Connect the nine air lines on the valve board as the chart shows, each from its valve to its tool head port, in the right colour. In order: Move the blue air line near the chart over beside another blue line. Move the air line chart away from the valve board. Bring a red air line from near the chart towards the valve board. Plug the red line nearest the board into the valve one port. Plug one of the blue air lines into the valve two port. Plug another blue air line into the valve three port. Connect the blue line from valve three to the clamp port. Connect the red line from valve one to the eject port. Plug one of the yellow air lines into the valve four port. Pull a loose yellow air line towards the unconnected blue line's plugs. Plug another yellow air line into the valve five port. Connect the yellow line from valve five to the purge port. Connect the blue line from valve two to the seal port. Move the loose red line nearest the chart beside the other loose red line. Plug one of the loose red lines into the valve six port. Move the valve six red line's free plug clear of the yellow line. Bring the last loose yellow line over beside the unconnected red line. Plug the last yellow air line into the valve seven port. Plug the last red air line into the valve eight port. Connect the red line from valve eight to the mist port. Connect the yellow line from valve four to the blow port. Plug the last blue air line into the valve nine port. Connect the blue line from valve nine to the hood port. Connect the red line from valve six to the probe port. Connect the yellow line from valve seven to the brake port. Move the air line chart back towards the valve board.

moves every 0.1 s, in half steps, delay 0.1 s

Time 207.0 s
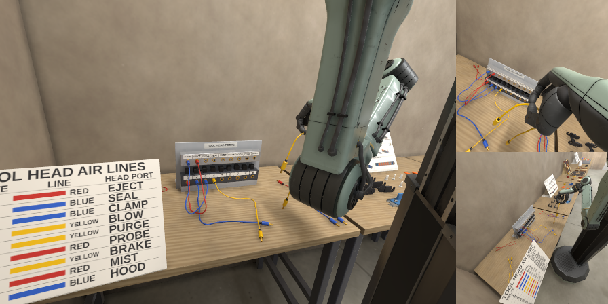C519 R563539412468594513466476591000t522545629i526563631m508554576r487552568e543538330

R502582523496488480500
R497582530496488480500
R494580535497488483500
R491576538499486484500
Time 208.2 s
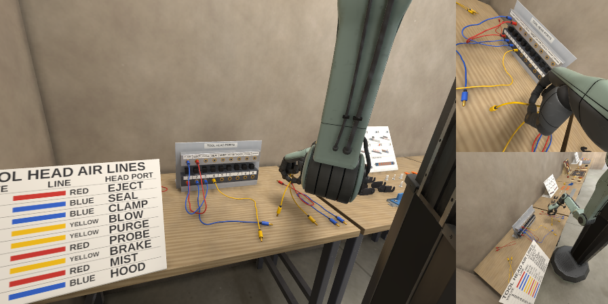C519 R569594436496600501434497575000t522545629i526563631m508554576r487552568e551538340

R545582535501490494500
R540580528501492494500
R531572519500492496500
R521560512499492497500
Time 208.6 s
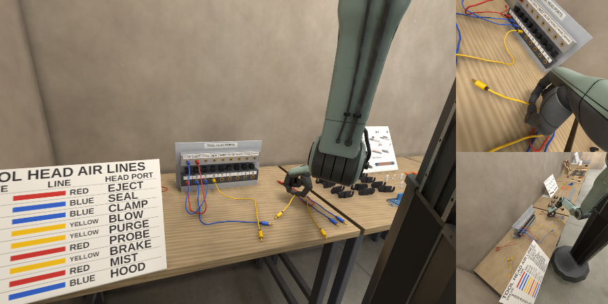C519 R578612443500600500429500570000t522545629i526563631m508554576r487552568e559536353

R513544506501492498500
R507530503502490501500
R502514501
R500504500
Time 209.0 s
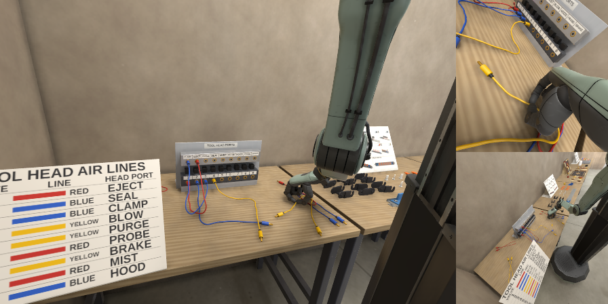C519 R581621445500600500424500565000t522545629i526563631m508554576r487552568e564533361

hold
hold
hold
hold
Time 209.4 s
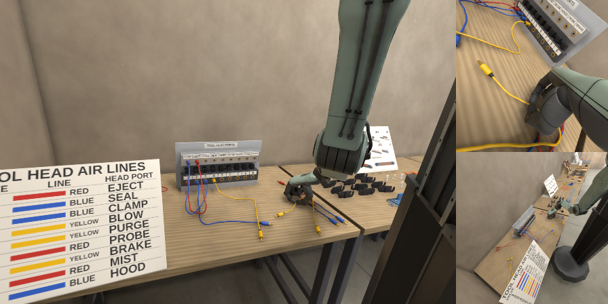C519 R580622444500600500424500565000t522545629i526563631m508554576r487552568e565533361

Rt501504497i500498497m500500503r500498503
Rt500496499i498508499m500499507r500499506
Rt500491500i497513500m499499512r500496509
Rt500490501i497513500m499499510r500497508
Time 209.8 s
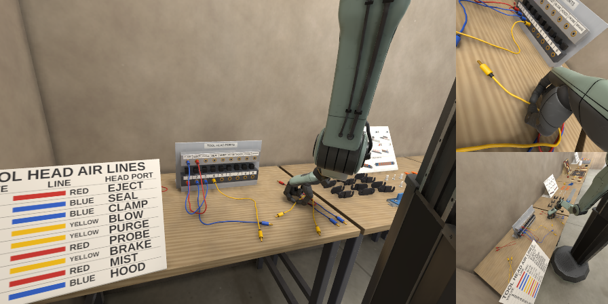C519 R580622444500600500424500565000t522544628i525566630m508553581r487551572e564533361

Rm500500507r500499506
Rt500498500i500502500r500500503
hold
R500496500
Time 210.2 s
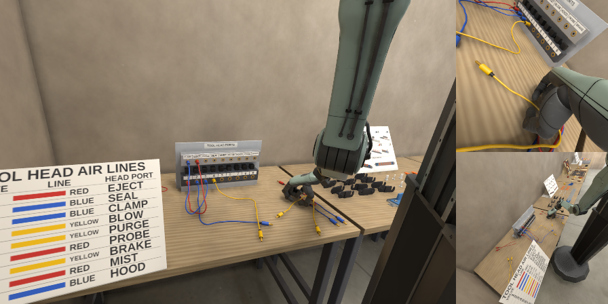C519 R580622444500600500424500565009t522536629i523577631m508552589r487548579e564533361

R500490500
R500482500
R498470499
R498460499
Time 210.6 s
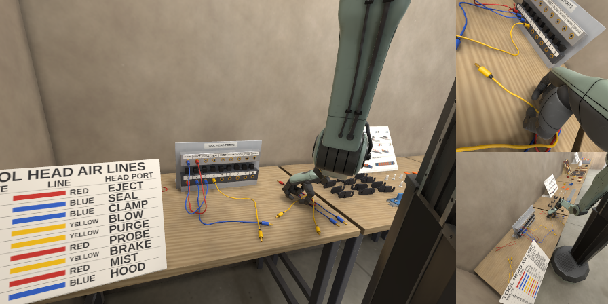C519 R581618445500600500424500565009t522536629i524576631m508552590r487548579e564533360

R500454500
R500456500
R500476500
R500494500
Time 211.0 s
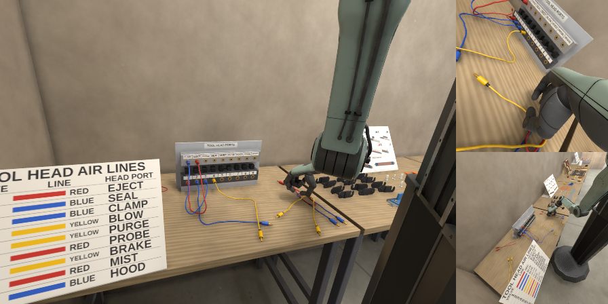C519 R580609444500600501424500565009t522536629i524576631m508552590r487548579e562534357

hold
hold
R486502487497502501500
R472502471496504505500
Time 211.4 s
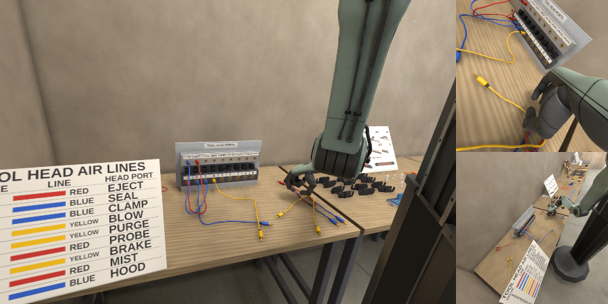C519 R580609444500600500424500565009t522536629i524576631m508552590r487548579e562534357

R454504452494508508500
R442506437491512509500
R437510432491512509500
R442512437491512509500
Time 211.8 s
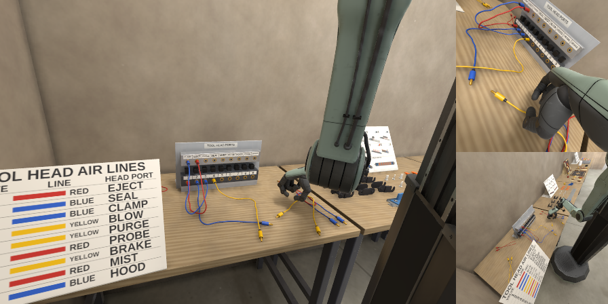C519 R569610432494600495429500570009t522536629i524576631m508552590r487548579e556537347

R456516452491510509500
R473518474493508505500
R487512489
R499504497497502501500
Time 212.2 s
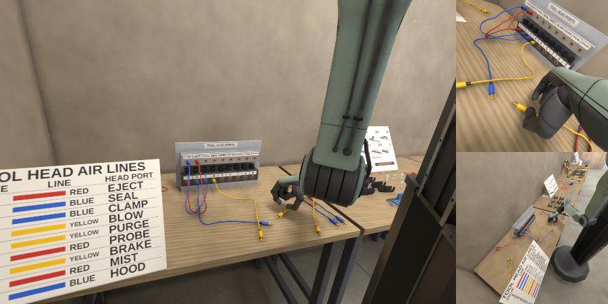C519 R560613423489599490434500575009t522536629i524576631m508552590r487548579e549538337

hold
R500500500
R498502499
R495512496502500501500
R492524494
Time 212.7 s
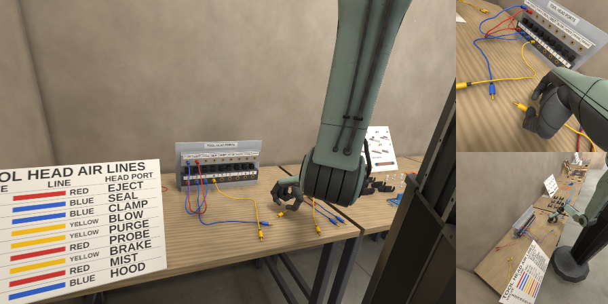C519 R560614423489599489435501576009t522536629i524576631m508552590r487548579e549538337

R494530495
R495532496
R497530496
R498524499
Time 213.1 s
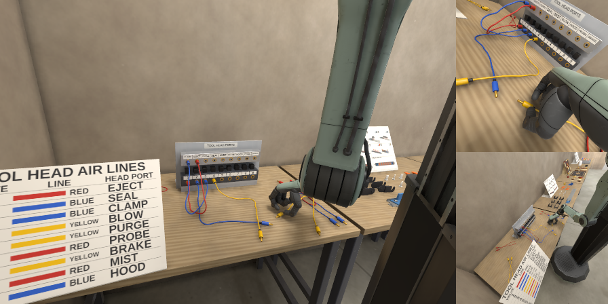C519 R559620422488599490435500576009t522536629i524576631m508552590r487548579e549538337

R502512501502500501500
hold
hold
hold
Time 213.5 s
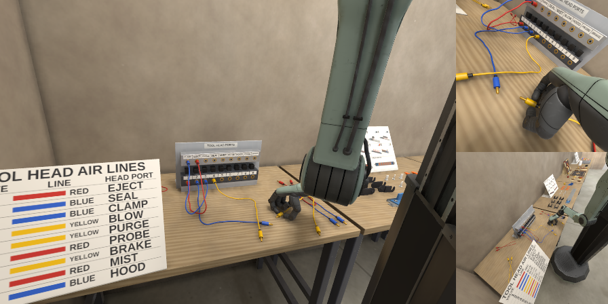C519 R559623422488599490435499576009t522537628i524576631m508552590r487548579e550538338

Rt500503500i500496500
Rt500505500i500495500
hold
Ri501495500
Ri501495500
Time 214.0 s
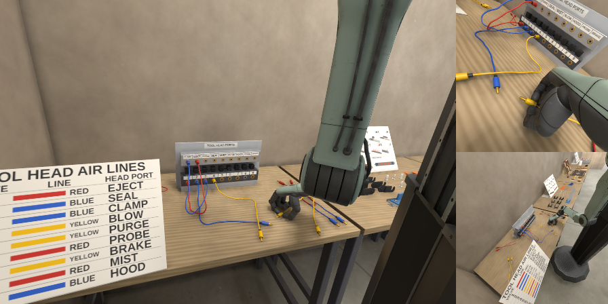C519 R559623422488599490435499576002t522541628i524572631m508552590r487548579e550538338

Rt500497500i500499500
R498502499t500500499i500499498m500500498r500500499
Rt500503498i500497497m500499496r500500496
R500498500t501505498
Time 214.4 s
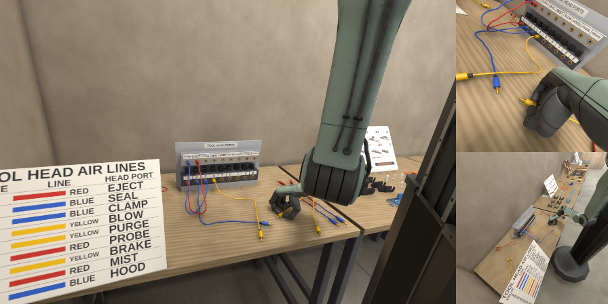C519 R559623422488599490435499576003t522540628i524570630m508552589r487548579e550538338

R500492500t501506499i501495499m500500496r500500496
R500484500t501505499m500500496r500500497
R500476500m500500496r500500497
R500472500t501505498i501495498m500500496r500500497
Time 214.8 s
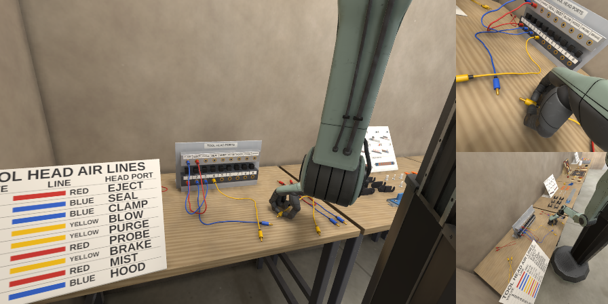C519 R559621422488599490435499576000t522542628i525569630m508552584r487548574e549538337

R500470500t501506498i501494498m500500496r500501497
R500470500m500500496r500501497
R500476500
R500484500m500501498r500501498
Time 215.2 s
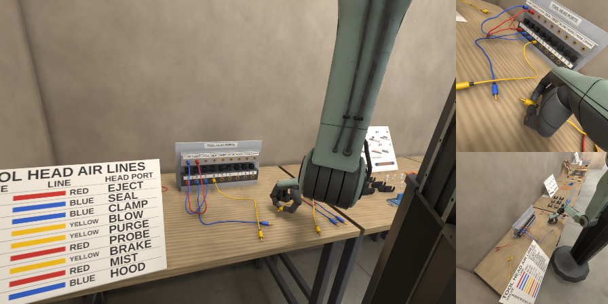C519 R559615422488599491435499576000t523542628i525569631m508552579r487549571e548538335

hold
hold
Rm500501499r500502499
hold
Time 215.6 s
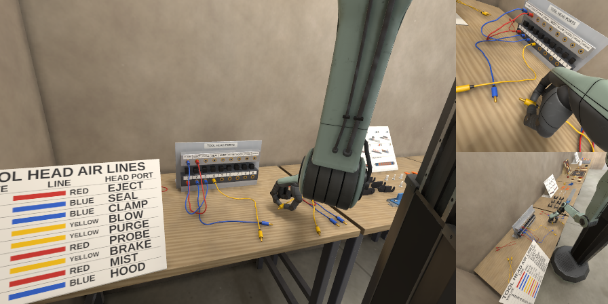C519 R559613422488599490435499576000t523542628i525569631m508553577r487550569e548538335

R502482501498506495500
R505454504495516487500
R507428508496524480500
R510414507497528479500
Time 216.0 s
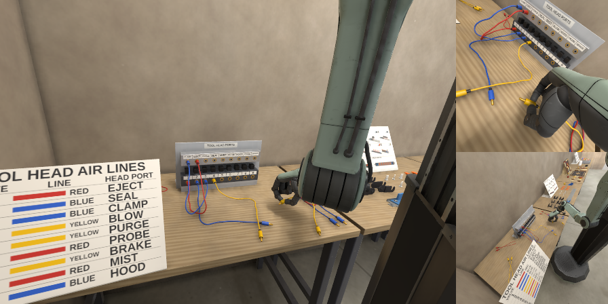C519 R560606423494599489441505581000t523542628i525569631m508554576r487552568e547538333

R513406506498530477500
R517402506499530475500
R518398504497532474500
R518396500498534472500
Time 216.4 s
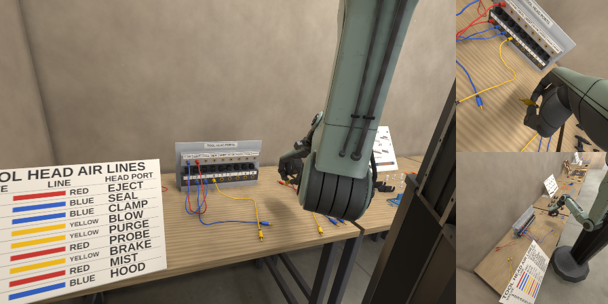C519 R564585424509599488463515592000t523542628i525569631m508554576r487552568e544538326

R517398493501534470500
R516402485503536466500
R513404482504538464500
R512408479504538464500
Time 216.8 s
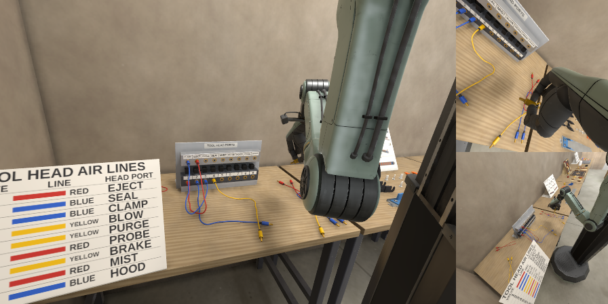C519 R568562421529595484494518598000t523542628i525569631m508554576r487552568e545538325

R512412479506536465500
R510416483507534466500
R508418488510534465500
R503416495513532464500
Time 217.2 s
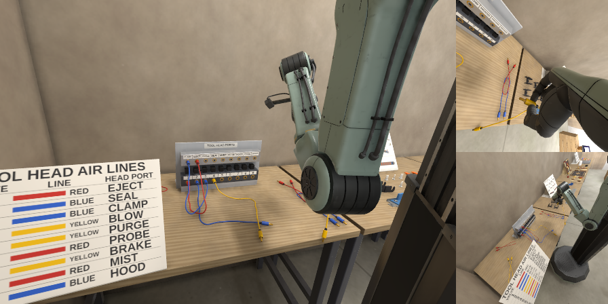C519 R572542417547586480526508596000t523542628i525569631m508554576r487552568e547538328

R496414500516530466500
R486420502522526468500
R474432503526520475500
R462450500527512480500
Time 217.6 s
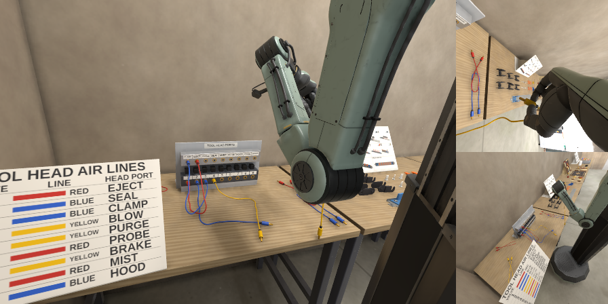C519 R571523417562577482545484588000t523542628i525569631m508554576r487552568e546538337

R451466496527506486500
R435478493528500491500
R423488490530494497500
R418494485529486500500
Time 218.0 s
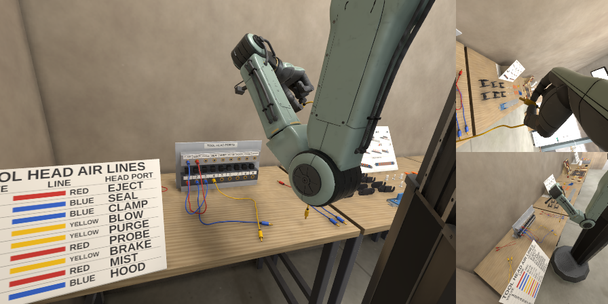C519 R558515416568574498545460580000t523542628i525569631m508554576r487552568e545538336

R416496482527482504500
R413496478527482509500
R411496477526480510500
R407496476523476513500
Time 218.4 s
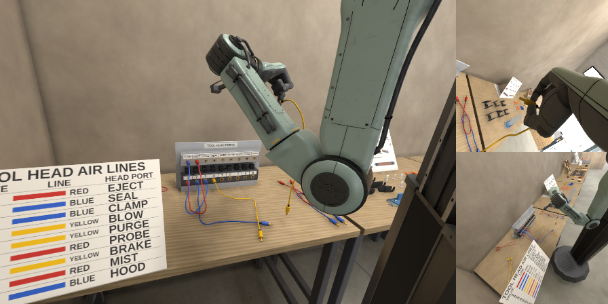C519 R539514413563574524537444574000t523542628i525569631m508554576r487552568e549538332

R405496472521474517500
R406496470522474519500
R408498469520474523500
R417502469515474525500
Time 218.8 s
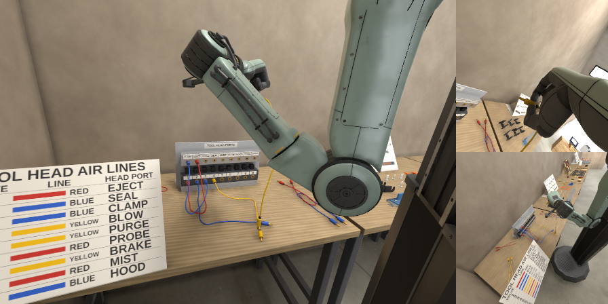C519 R518512407546574549532435569000t523542628i525569631m508554576r487552568e552538332

R428508470509478527500
R441514476505482527500
R451518483500486527500
R462522491496490527500
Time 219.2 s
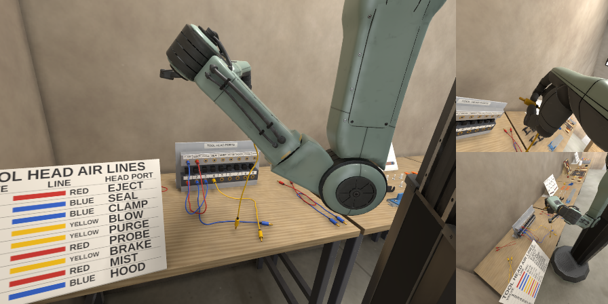C519 R502514402523576560534436568000t523542628i525569631m508554576r487552568e553538332

R472526502492496525500
R482528518488502525500
R490528535483506525500
R494528550482508524500
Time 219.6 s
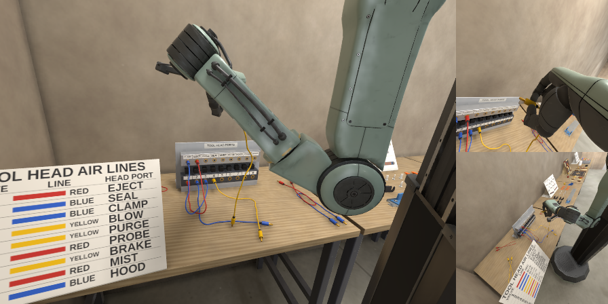C519 R496520403506583555546448573000t523542628i525569631m508554576r487552568e552538332

R497528563481510522500
R499528572481512517500
R499532581481512516500
R498538588481512516500
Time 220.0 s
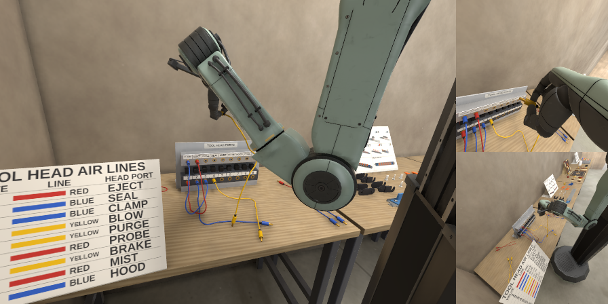C519 R495527417496591542559468574000t523542628i525569631m508554576r487552568e544538335

R498544597481512516500
R500554606480512515500
R501564605481510513500
R503574595481510511500
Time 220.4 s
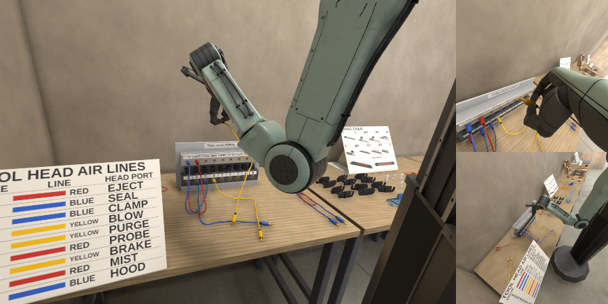C519 R495538439488595527568488572000t523542628i525569631m508554576r487552568e535537345

R511580574483508512500
R518584551484506510500
R524586525485506508500
R529588500486506506500
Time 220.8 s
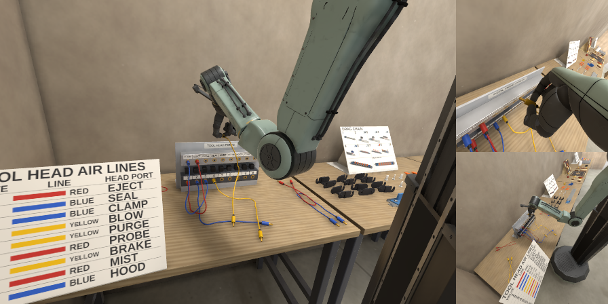C519 R497557453482597515573504568000t523542628i525569631m508554576r487552568e532535355

R529580485488506506500
R528566478488504506500
R524550478489504504500
R518534482491504505500
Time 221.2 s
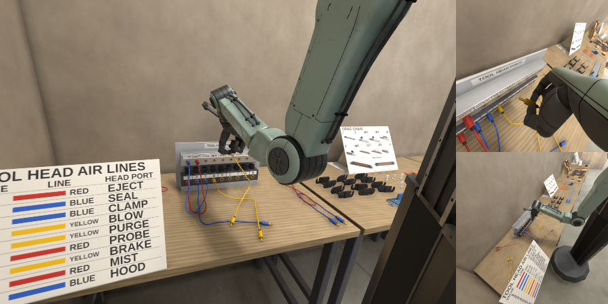C519 R503573449477597506575514564000t523542628i525569631m508554576r487552568e537536351

R511520487494504504500
R505508494
R501502498498500499500
hold
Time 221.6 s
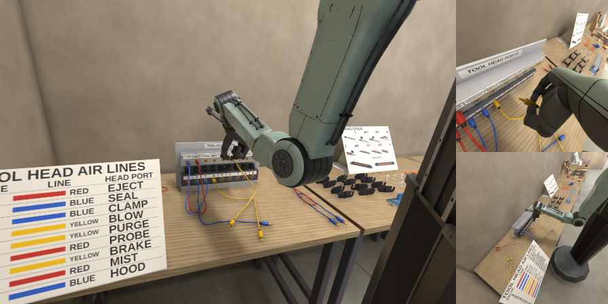C519 R505577447476597503576518562000t523542628i525569631m508554576r487552568e538536349

hold
hold
hold
hold
R500514504498506504500
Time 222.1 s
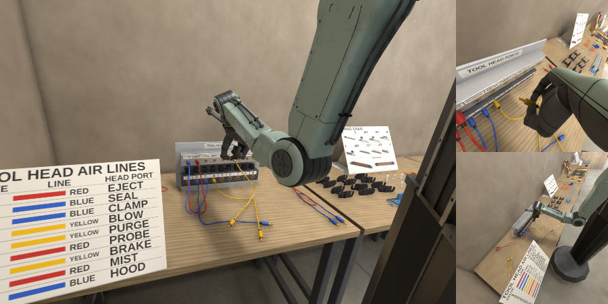C519 R505577447476597502576518562000t523542628i525569631m508554576r487552568e538536350

R501532512494512508500
R502554519489518513500
R502570523486524515500t502505498i501494496
R502582528485528517500
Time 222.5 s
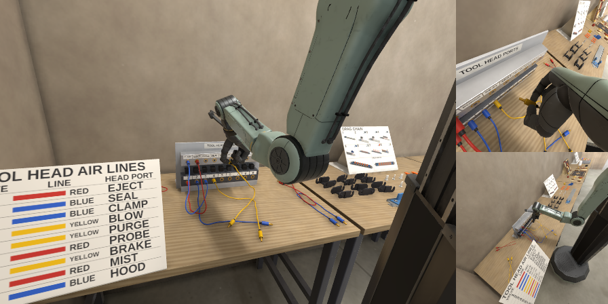C519 R505584449470595500580525555000t523542628i525569631m508554576r487552568e537536353

R500586527484532519500
R495584524484532519500
R489578523485530517500
R484558519489524513500
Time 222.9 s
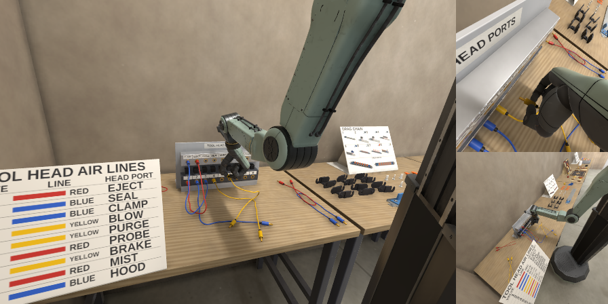C519 R504602455456590496585542531000t524541629i525568630m508554576r487552568e535533363

R484536515494518508500
R487516514496510503500
R494504513
hold
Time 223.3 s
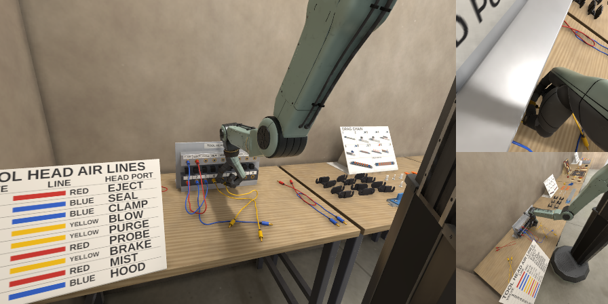C519 R500612459450586497585550516000t524541629i525568630m508554576r487552568e533529372

R499498502
hold
hold
R499500502501502503500
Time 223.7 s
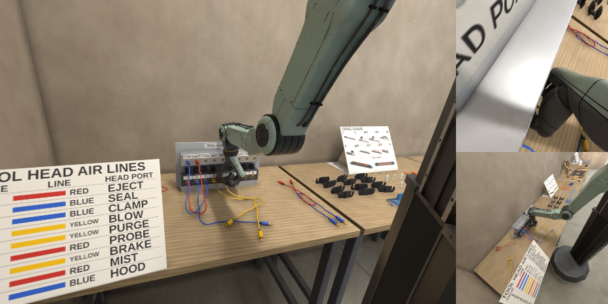C519 R500612460450587497585550516000t524541629i525568630m508554576r487552568e532529373

R500500504
R499500506
R498500508
R497500505
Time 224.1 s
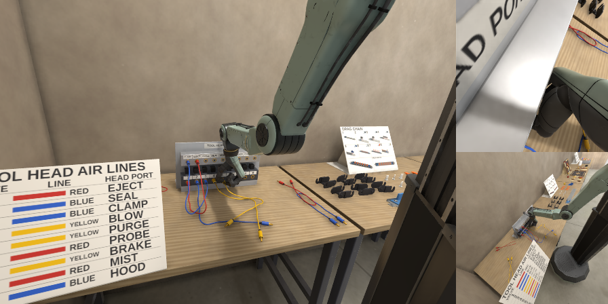C519 R500612461449586498585551515000t524541629i525568630m508554576r487552568e532528374

R498500504
R498500504
hold
hold
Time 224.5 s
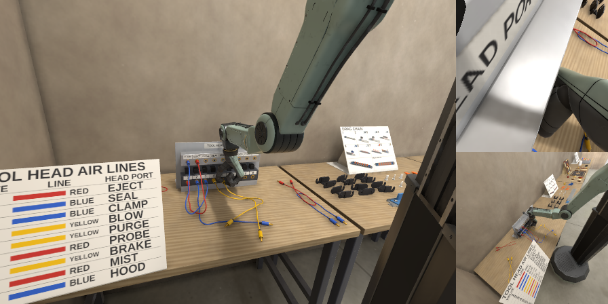C519 R499612462449586498585551515000t523541629i525568630m508554576r487552568e532528375

hold
R498500504500498500500t501508497i501493497
R497500507502496501500t502514493i502488493m500500501r500499501
R497498507502496501500t503520489i503483489
R496498509503496499500i504482489
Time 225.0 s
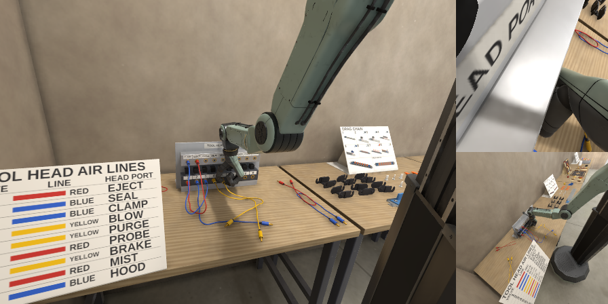C519 R499612462449586498585551517000t523542628i524568630m508554576r487552568e532528375

R495498511503496499500m500500499r499501499
R495498511502496501500i503481489
R496498509
R493498510
